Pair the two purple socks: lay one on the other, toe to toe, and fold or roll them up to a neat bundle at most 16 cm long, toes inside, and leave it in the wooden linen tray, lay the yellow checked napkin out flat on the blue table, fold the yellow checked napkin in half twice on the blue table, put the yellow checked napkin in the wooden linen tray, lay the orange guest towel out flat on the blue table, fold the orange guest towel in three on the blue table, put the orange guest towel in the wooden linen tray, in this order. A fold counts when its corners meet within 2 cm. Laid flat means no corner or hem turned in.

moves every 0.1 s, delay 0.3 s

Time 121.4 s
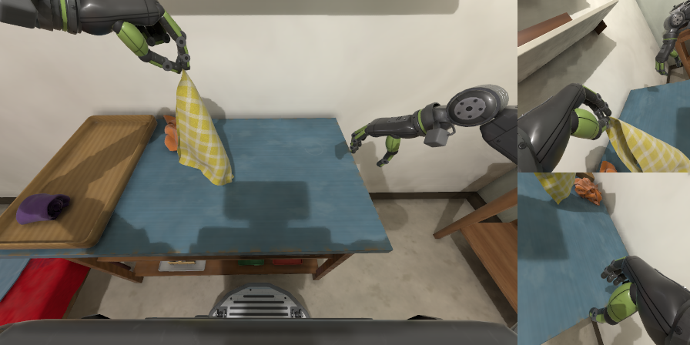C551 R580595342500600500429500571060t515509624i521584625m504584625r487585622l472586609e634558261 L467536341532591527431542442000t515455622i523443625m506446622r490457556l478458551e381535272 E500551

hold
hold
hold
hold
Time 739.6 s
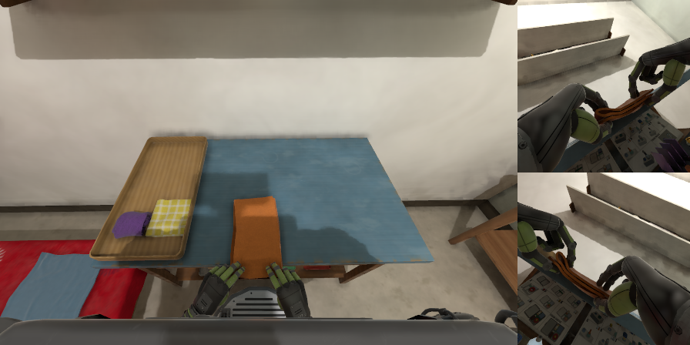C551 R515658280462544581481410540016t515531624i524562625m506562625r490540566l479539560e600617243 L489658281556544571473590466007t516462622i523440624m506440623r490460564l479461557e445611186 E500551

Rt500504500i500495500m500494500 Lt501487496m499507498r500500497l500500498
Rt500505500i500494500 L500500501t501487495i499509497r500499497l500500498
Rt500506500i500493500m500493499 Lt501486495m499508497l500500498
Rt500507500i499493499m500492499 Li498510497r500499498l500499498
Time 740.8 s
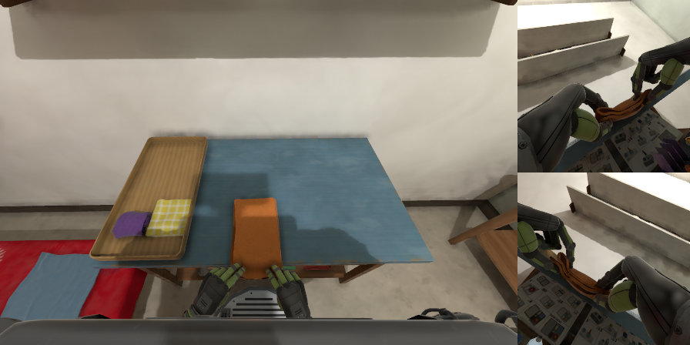C551 R515658280462544581481410540003t516534626i526550626m506553627r490540563l479539557e600617243 L489658280556544571473590465006t516462623i523441625m507441625r490458556l478459551e445611186 E500551

R500494506498500500500r500501497l500500498e504497507 L499494506498500500500
R500489511496500500500l500500498 L499489511495500500500
R500486514494500500500m499487493r500501497l500500498 L499485514494500500500
R500483516494500500500l500501498 L499483515494500500500
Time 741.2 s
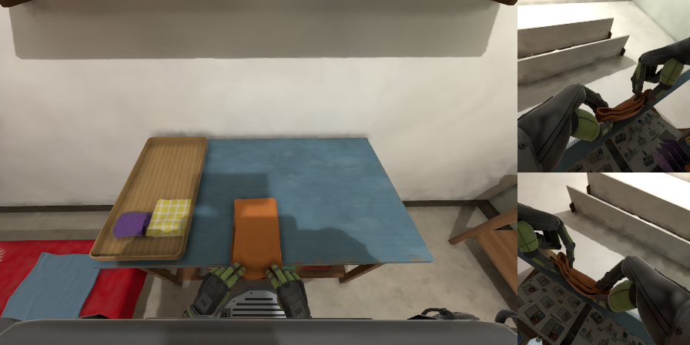C551 R515657281462545581481411541003t516534626i526550626m506553627r490540560l479540554e600616244 L489657281556544570473590465006t516462623i524441625m506441625r490457556l478459551e444611186 E500551

R500481518494500500500r500501498 L500481516495500500500e485499501
R500480519495500500500 L500480518495500500500
R500480519495500500500r500501499l500501499 L499479519494500500500
R500479520495500500500r500501499 L499479520494500500500
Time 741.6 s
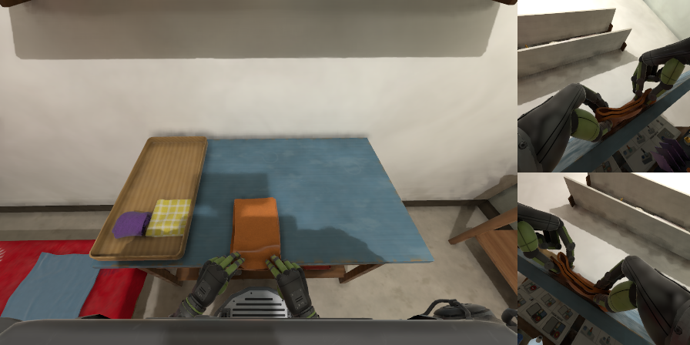C551 R515651287462552577481415549002t516534626i526550626m508553627r490541557l478541552e605613247 L489651287556550566473586457006t516462623i524441625m506441625r490457556l478459551e439610186 E500551

R500479520494500500500 L500480520495500500500
R499480520494500500500 L500480520495500500500i498510497
R500480521494500500500r499501500 L500480520494500500500
R500479521493500500500 L500480520493500500500
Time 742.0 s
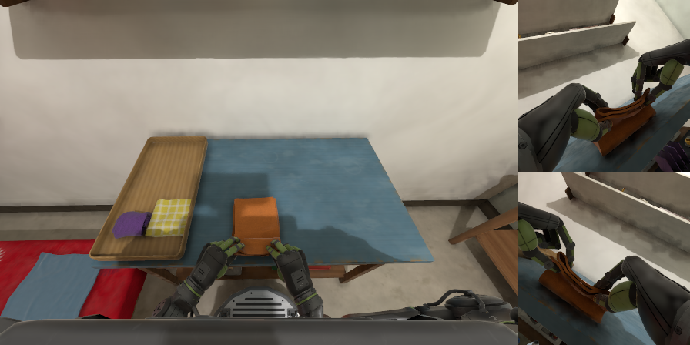C551 R515642295462558572481419556002t516534626i526550626m508552627r490542556l478542551e610608250 L489642295556556561473582450006t516462623i524441625m506442625r490457556l478459551e430611189 E500551

R499479522493500500500 L500479521493500500500
R499479522493500500500e504490516 L500478522493500500500
R500479522493500500500 L500479523492500500500
R500479522493500500500 L500479523492500500500
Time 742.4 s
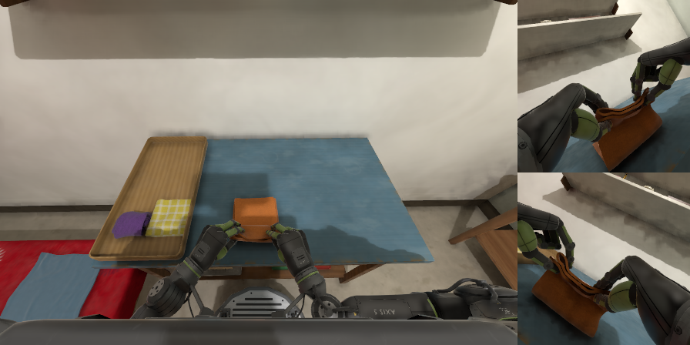C551 R514634304462565566481425564002t516534626i526550626m508552626r490543556l478542551e612605255 L489634304556562555473577442006t515462623i523442625m506442624r490457556l478459551e415612202 E500551

R500479522493500500500 L500479523493499500500e465484560
R501479522492500500500 L500479522493500500500
R501479522492500500500 L499479522493500500500i499510497e475475557
R501479522493500500500 L499478521493500500500
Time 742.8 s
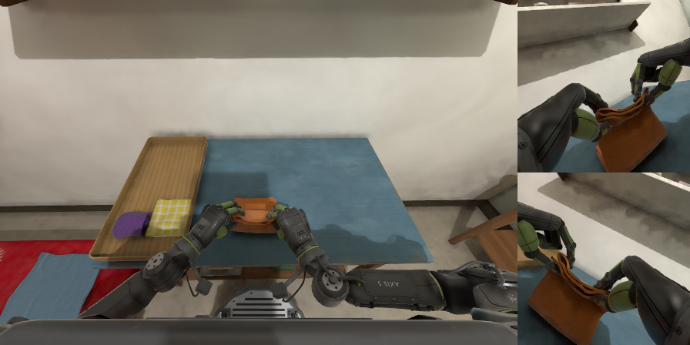C551 R514624314462573557481434572002t516534626i526550626m508552626r489543556l478542551e614600262 L489624314556568548473569433006t515463623i523442625m506442624r490457556l478459551e397607227 E500551

R501479521493500500500e501483523 L499478521493500500500m500509497e485471549
R501480520493500500500 L501479519493500500500t502482493e487466549
R500483517494500500500 L500482517494500500500e489461545
R500486513495500500500 L500485514495500501500t502481493i498510496e491459540
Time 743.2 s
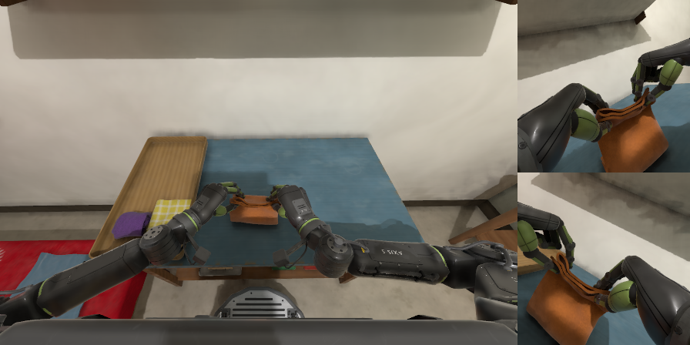C551 R515615323462579549481442579002t515534626i526550625m508552626r489543556l478542551e614594271 L489615323556573540474561425005t515463624i524443625m506443625r490457556l478459551e388596249 E500551

R500487511496500500500 L500487512496500501500e494457537
R500488511496500500500 L501486511496501500500e497454535
R501488512496500501500 L500487512496501500500m499509496e500452532
R501488513496500500500 L501487512496501500500e504451530
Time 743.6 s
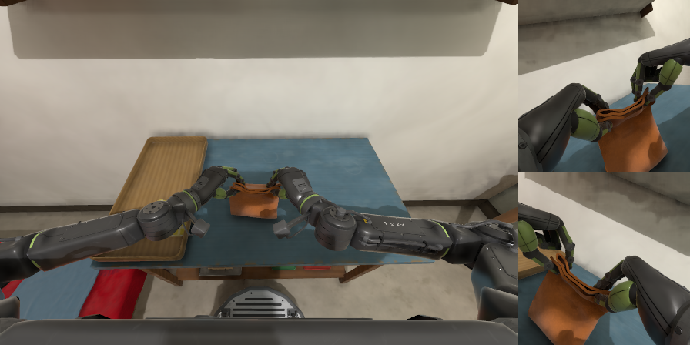C551 R514610329462582542481448583002t515534626i526549625m508552626r489543556l478542551e614588277 L489610329556576534474555421005t515464624i524443625m506443625r490457556l478459551e384579267 E500551

R501487513496500500500 L501487512495500500500e507448528
R500486514495500500500 L500486514495500501500e511442527
R500485515494500500500 L500484516495500501500e516441523
R501483517494500500500 L499482518494500501500e520440519
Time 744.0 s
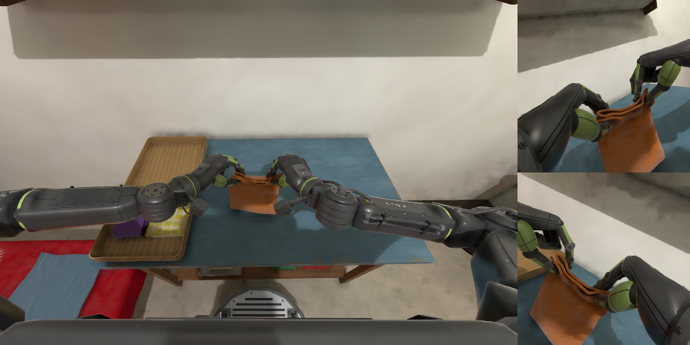C551 R515605335462585537481454587002t515534626i526549625m508552626r489543556l478542551e613583282 L489605334556577529474550417005t515464624i524443625m506444625r490457556l478459551e386558280 E500551

R501482518493500500500 L500482518493500501500e523443514
R501482518494500500500 L500482519494500501500
R501482517496500500500 L499482518495500500500
R500481517497500500500 L499480517496500500500
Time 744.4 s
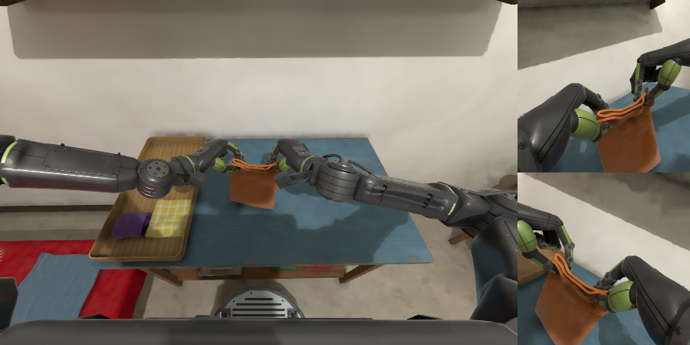C551 R515599341462588529481462590002t515534626i526549625m508552626r489543556l478542551e612576287 L489599341556580522473543414005t515464624i524443625m506444625r490457556l478459551e394534288 E500551

R500482517497500500500 L500482517497500501500
R501482518497500500500 L501482518497500501500
R501483517497500500500 L501483517497500500500
R500484516498500500500 L500483516498500500500
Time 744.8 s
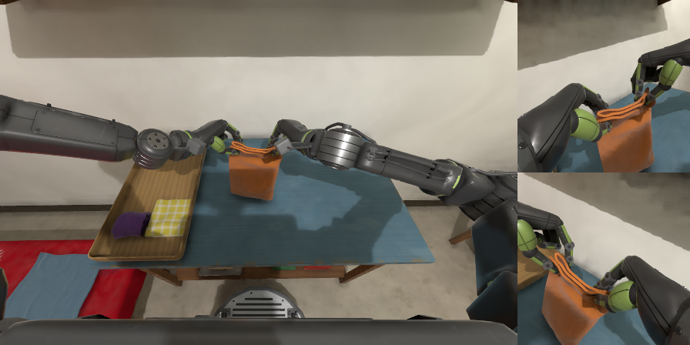C551 R515591350462589524481468593001t515534626i526549625m508552626r489543556l478542551e610569292 L489591350556581516473537411005t515464624i524443625m506444625r490457556l478459551e400521289 E500551

R500484515498500500500 L499484515498500500500
R500485514497500500500 L500485514497500500500
R500486513497501500500e494487507 L500487513497500500500
R501489512497501500500 L500488511497499500500
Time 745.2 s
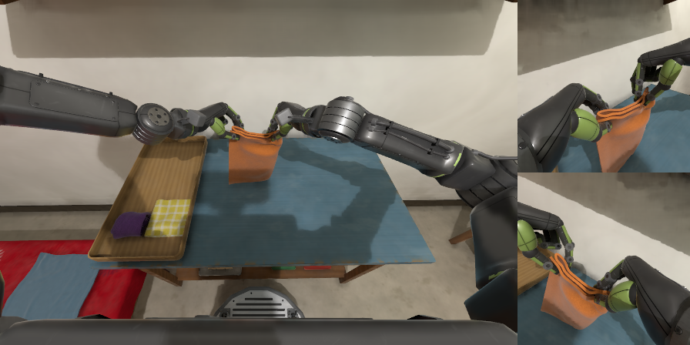C551 R514584357462590520481472594001t515534626i526549625m508552626r489543556l478542551e608565295 L489584357556582513473533410005t515464624i524443625m506444625r490457556l478459551e404514289 E500551

R501491509497500500500 L500490509497499500500
R501494505 L500494505498500500500
L500496501
hold
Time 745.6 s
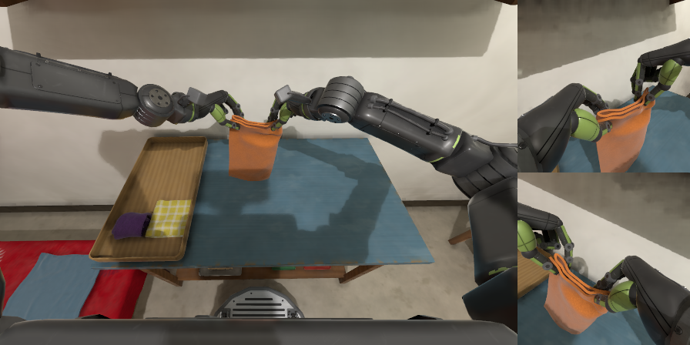C552 R515581362462591515481476595001t515534626i526549625m508552626r489543556l478542551e605561298 L489581362556582509473529408005t515464624i524443625m506444625r490457556l478459551e407512289 E500551

hold
hold
hold
hold
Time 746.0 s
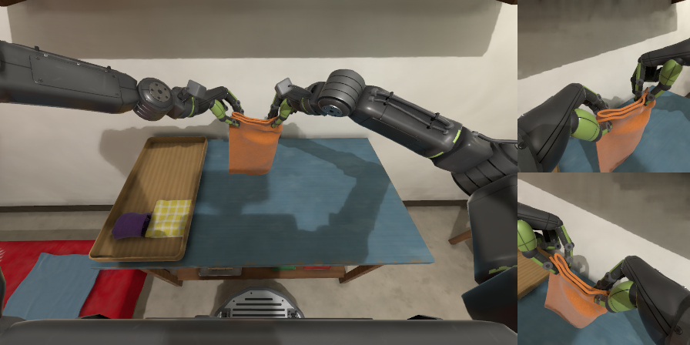C551 R515581362462591516481476595001t515534626i526549625m508552626r489543556l478542551e605561298 L489580362556582509473528408005t515464624i524443625m506444625r490457556l478459551e407512290 E500551

R501499497 L500499498
hold
hold
hold
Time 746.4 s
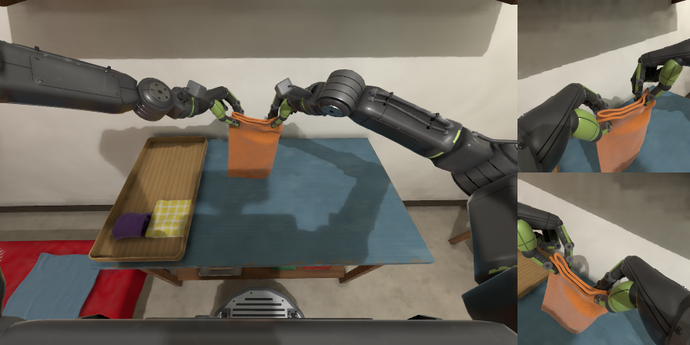C551 R515581362462591516481476595001t515534626i526549625m508552626r489543556l478542551e605561298 L489581362556582509473528408005t515464624i524443625m506444625r490457556l478459551e407512289 E500551

hold
hold
hold
hold
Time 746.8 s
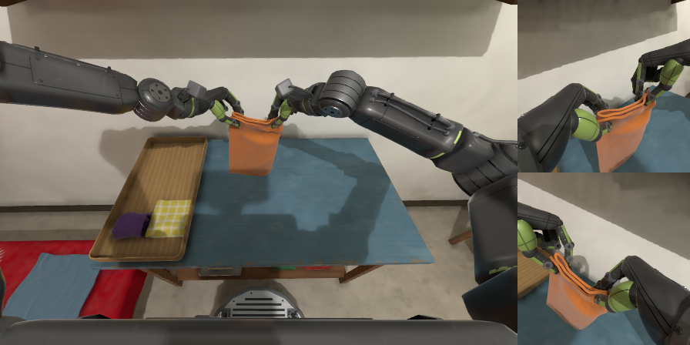C551 R515581362462591516482476595001t515534626i526549625m508552626r489543556l478542551e605561298 L489581362556582509473529408005t515464624i524443625m506444625r490457556l478459551e407512289 E500551

hold
hold
hold
hold
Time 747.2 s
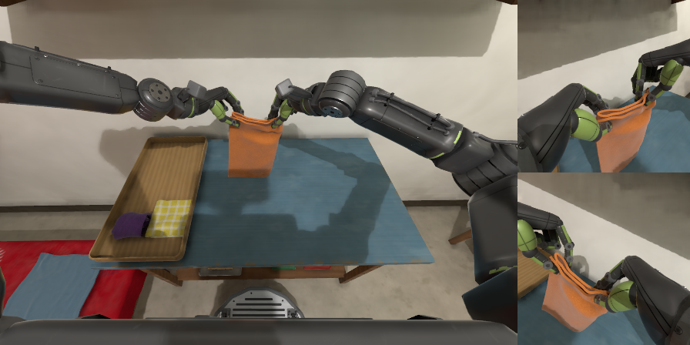C551 R515581362462591516482476595001t515534626i526549625m508552626r489543556l478542551e605561298 L489581362556582509473529408005t515464624i524443625m506444625r490457556l478459551e407512290 E500551

hold
hold
hold
hold
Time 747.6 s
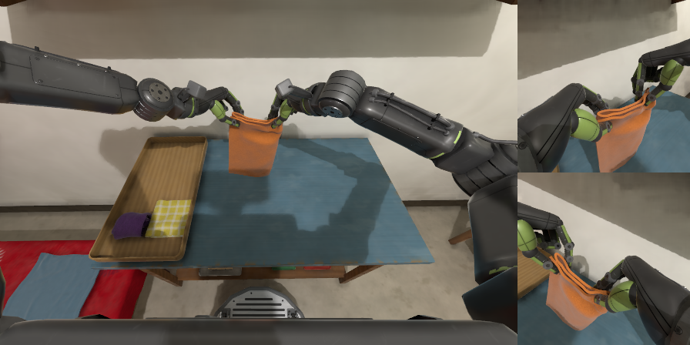C551 R515581362462591516481476595001t515534626i526549625m508552626r489543556l478542551e605561298 L489581362556582509473529408005t515464624i524443625m506444625r490457556l478459551e407512289 E500551

hold
hold
hold
hold
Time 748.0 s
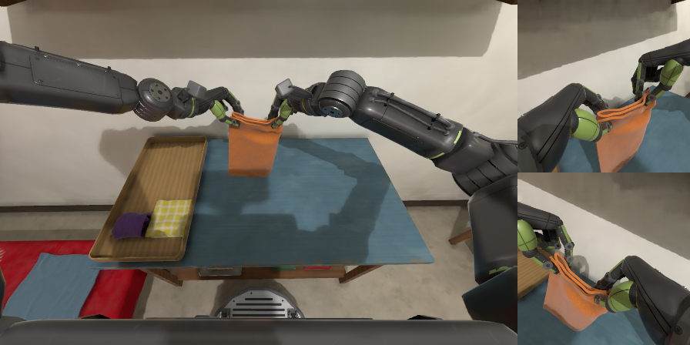C551 R515581362462591516481476595001t515534626i526549625m508552626r489543556l478542551e605561298 L489581362556582509473529408005t515464624i524443625m506444625r490457556l478459551e407512289 E500551

hold
hold
hold
hold
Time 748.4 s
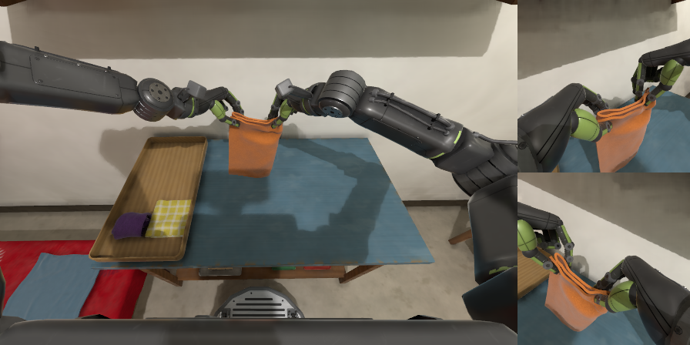C551 R515581362462591516481476595001t515534626i526549625m508552626r489543556l478542551e605561298 L489581362556582509473529408005t515464624i524443625m506444625r490457556l478459551e407512289 E500551

hold
hold
hold
hold
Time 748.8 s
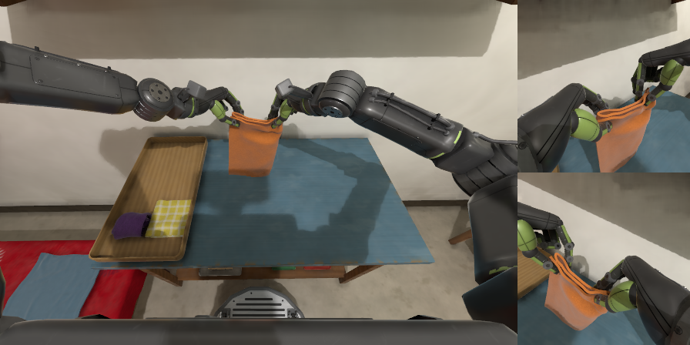C551 R515581362462591516481476595001t515534626i526549625m508552626r489543556l478542551e605561298 L489581362556582509473529408005t515464624i524443625m506444625r490457556l478459551e407512289 E500551

hold
hold
hold
hold
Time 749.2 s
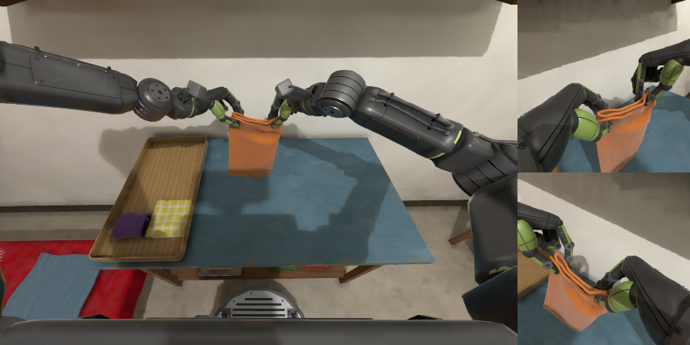C551 R515581362462591516481476595001t515534626i526549625m508552626r489543556l478542551e605561298 L489581362556582509473529408005t515464624i524443625m506444625r490457556l478459551e407512289 E500551

hold
hold
hold
hold
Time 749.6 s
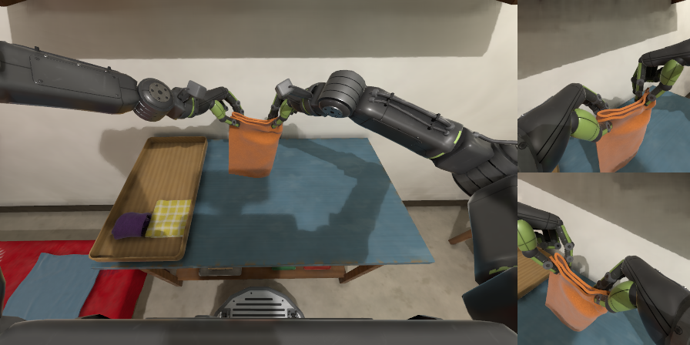C551 R515581362462591516481476595001t515534626i526549625m508552626r489543556l478542551e605561298 L489581362556582509473529408005t515464624i524443625m506444625r490457556l478459551e407512289 E500551

hold
hold
hold
B500505500
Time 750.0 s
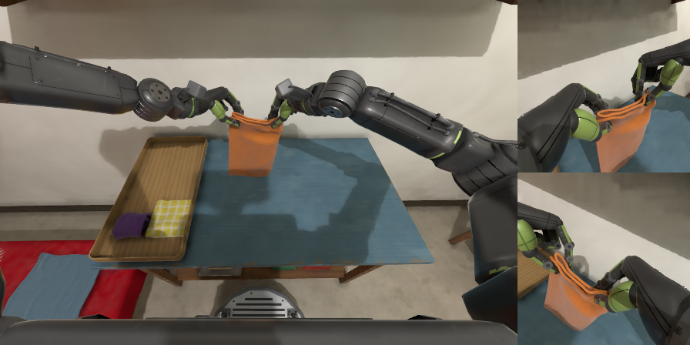C551 R515581362462591516481476595001t515534626i526549625m508552626r489543556l478542551e605561298 L489581362556582509473529408005t515464624i524443625m506444625r490457556l478459551e407512289 E500551

B500514500
B500524500
B500534500
B500543500
B500550500
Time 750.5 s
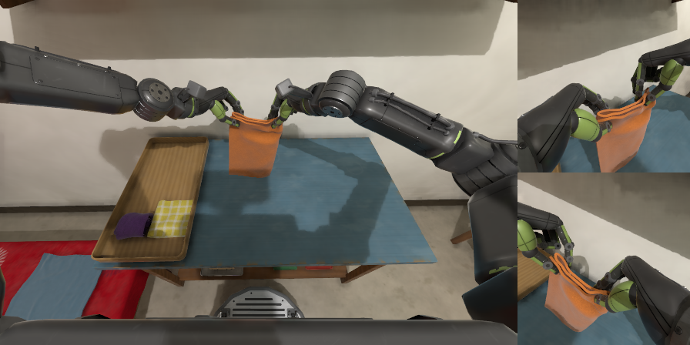C551 R514581362461591516482476595001t515534626i526549625m508552626r489543556l478542551e603561298 L488581362555583509473528408005t515464624i524443625m506444625r490457556l478459551e405512289 E500551

B500555500
B500559500
B500561500
B500560500
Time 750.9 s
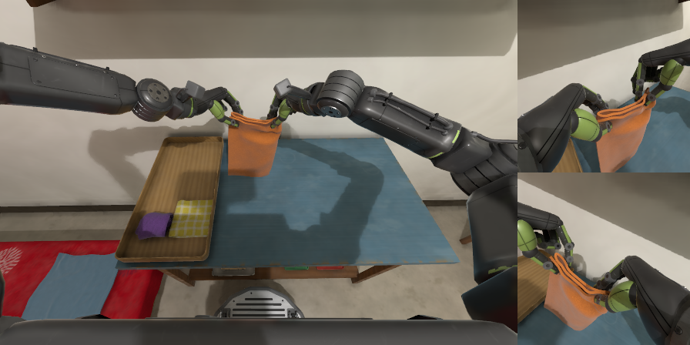C551 R514581362462591516481476595001t515534626i526549625m508552626r489543556l478542551e608561298 L489581362556582509473529408005t515464624i524443625m506444625r490457556l478459551e410512289 E500551

B500558500
B500555500
B500550500
B500543500
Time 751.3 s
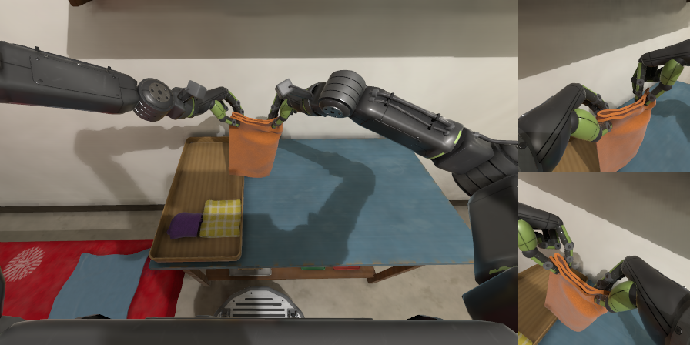C551 R515581362462591516481476595001t515534626i526549625m508552626r489543556l478542551e606561298 L489581362556582509473529408005t515464624i524443625m506444625r490457556l478459551e408512290 E500551

B500534500
B500524500
B500514500
hold
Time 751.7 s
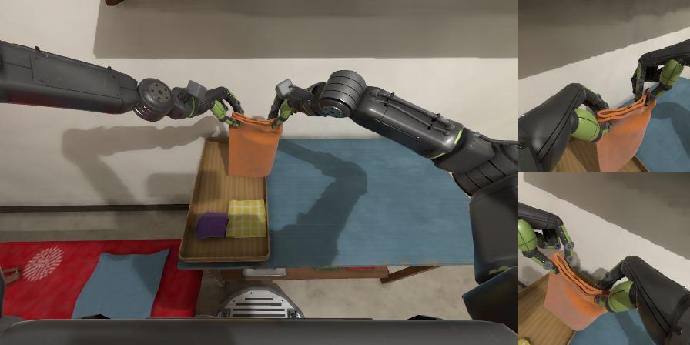C551 R515581362462591516481476595001t515534626i526549625m508552626r489543556l478542551e607561298 L490581362556582509473529408005t515464624i524443625m506444625r490457556l478459551e409511290 E500551

hold
hold
hold
hold
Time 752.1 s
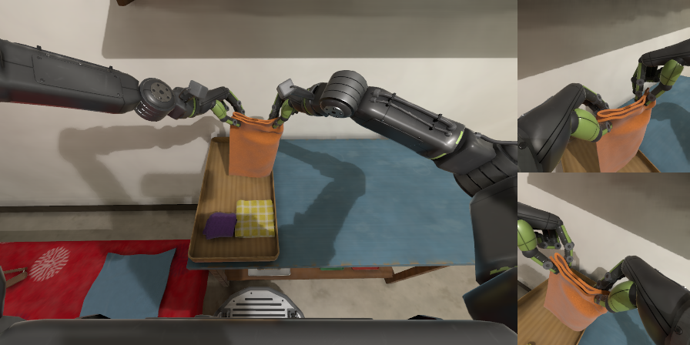C551 R515581362462591516482476595001t515534626i526549625m508552626r489543556l478542551e606561297 L489581362556582509473529408005t515464624i524443625m506444625r490457556l478459551e408511290 E500551

hold
hold
hold
hold
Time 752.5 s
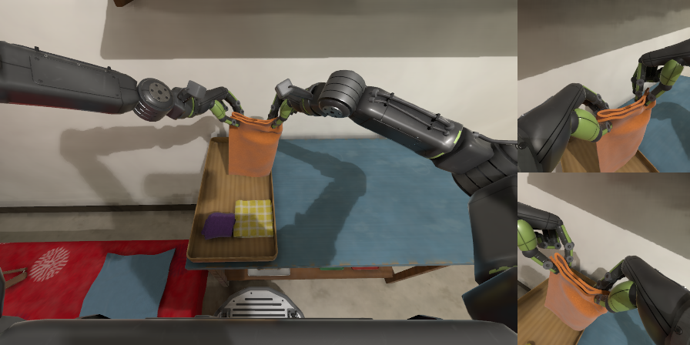C551 R515581362462591516481476595001t515534626i526549625m508552626r489543556l478542551e605561298 L489581362556582509473529408005t515464624i524443625m506444625r490457556l478459551e408512289 E500551

hold
R500499499
hold
hold
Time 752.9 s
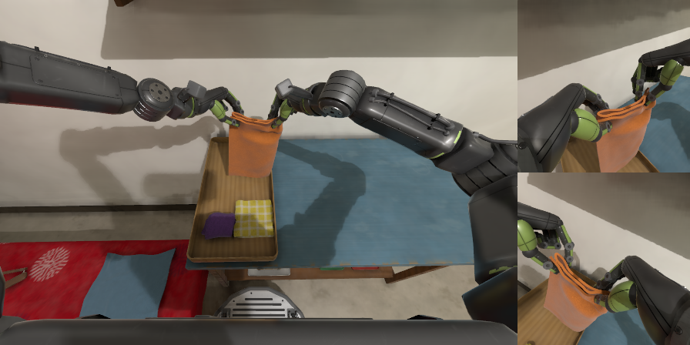C551 R515581362462591516481476595001t515534626i526549625m508552626r489543556l478542551e605561298 L489581362556582509473529408005t515464624i524443625m506444625r490457556l478459551e407512289 E500551

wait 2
R498499504501500500500 L498499505501500500500
R495499511502500500500 L495499511502500500500
R492499516502500500500 L492500516502500500500
R490499519502500500500 L490499520502500500500
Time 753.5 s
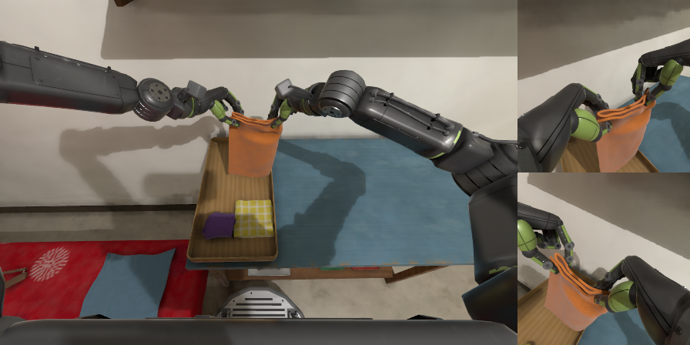C551 R515581362462591516482476595001t515534626i526549625m508552626r489543556l478542551e605561298 L489581362556582509473529408005t515464624i524443625m506444625r490457556l478459551e407512290 E500551

R490498522502500500500 L489499522502500500500
R490498524503500500500 L489499523502500500500
R490498525503500500500 L489499524502500500500e495526508
R489499525502500500500 L489499525503500500500
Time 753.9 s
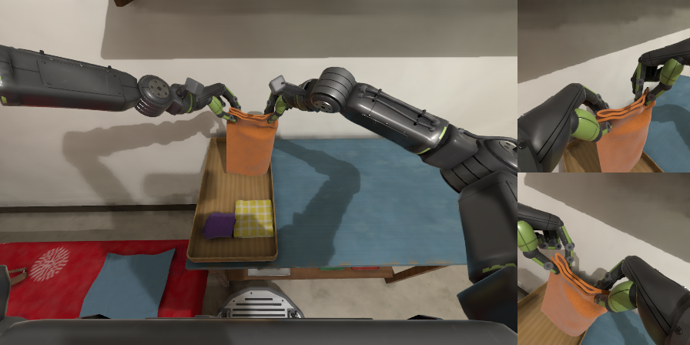C551 R511581370462591518482474595001t515534626i526549625m508552626r489543556l478542551e599561302 L485581370556582512473531409005t515464624i524443625m506444625r490457556l478459551e406518292 E500551

R489498525502500500500 L488500526
R489498525503500500500 L489499526502500500500e499534509
R491498524503500500500 L490499524503500500500
R492498523503500500500 L490500522503499500500
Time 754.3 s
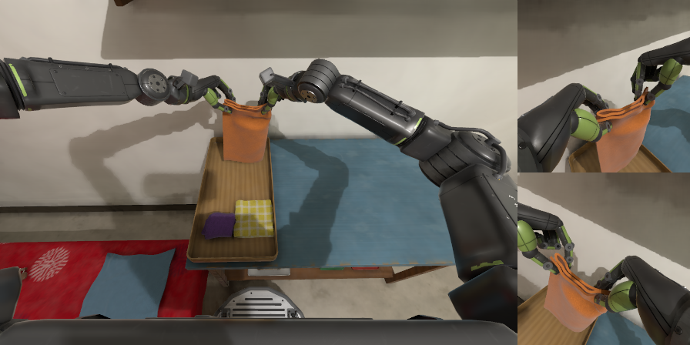C552 R506581382462590520481471594001t515534626i526549625m508552626r489543556l478542551e590561306 L480581382556582514473534410005t515464624i524443625m506444625r490457556l478459551e404529295 E500551

R493498520503501501500e481495507 L493499519
R494498517503501501500 L494499517502500500500
R497498514503500500500 L496499514503500500500
R498500510 L498501511503499500500
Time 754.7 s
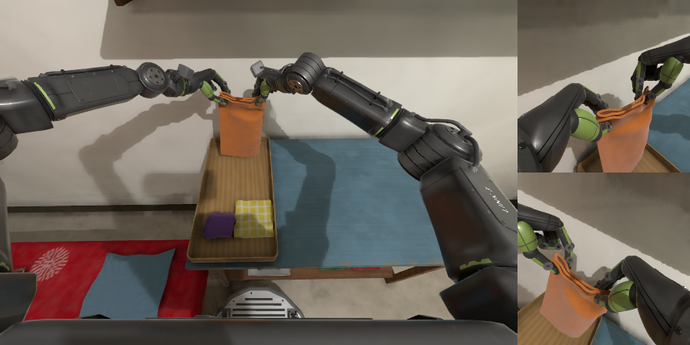C552 R501581393462589524481467593001t515534626i526549625m508552626r489543556l478542551e582560309 L476582393556581517473537411005t515464624i524443625m506444625r490457556l478459551e406540298 E500551

R499500507502500500500 L500501507503499500500
R501502504503500500500 L501503504503500500500
R501505502503500500500 L501506502
R501508501503500500500 L501507502502500500500
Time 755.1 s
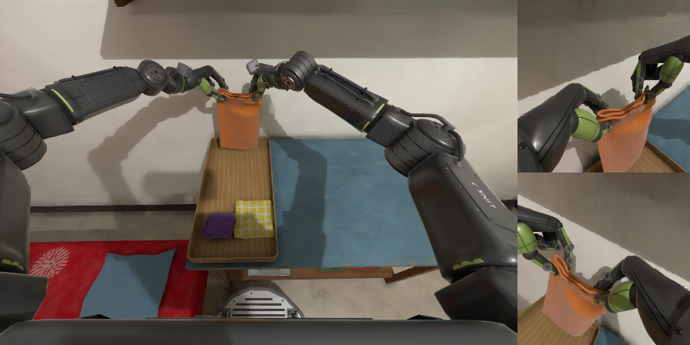C552 R500582399462589526481465592001t515534626i526549625m508552626r489543556l478542551e577559310 L474583399556581520473540412005t515464624i524443625m506444625r490457556l478459551e408545300 E500551

R501509501503500500500 L501508502503500500500
R501509501 L501509502503500500500
R501508502502500500500 L501508502503500500500
R500506502503500500500 L500506502
